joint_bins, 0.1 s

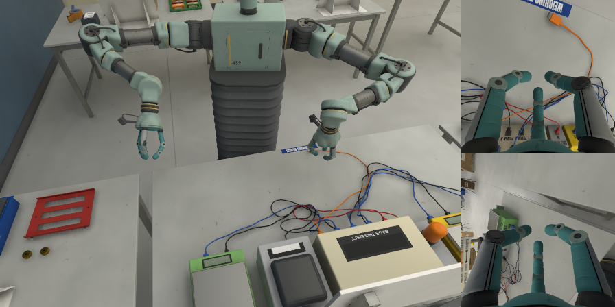R joints -64 110 45 135 47 -67 -73, 502 -334 224, 74 0 -67, -67 0 -74, 27, tips 0 -21 146, 19 11 147, -18 11 147. L joints 78 59 -89 119 122 -114 68, 383 303 135, -14 8 -99, -85 50 16, 26, tips 0 21 146, 18 -11 147, -18 -10 146. Torso joints 436. Base. Camera 1107 27 934, -66 -8 -75, -7 100 -4

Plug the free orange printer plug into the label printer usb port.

128 128 128 128 128 128 128 48 128 128 128 128 128 128 128 128 128 128 133 126 129 129 134 142 47 128 128 128 128 128 128 128 128 128 128 128 128 128
